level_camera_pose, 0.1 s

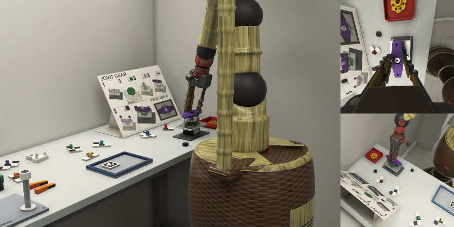R 95 481 1932, -20 97 15, 76 25 -60, 37. Camera 599, 0 25 97, 100 1 0
R524620733480597515576525440037

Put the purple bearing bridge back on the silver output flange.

R523620733480597515576525440026
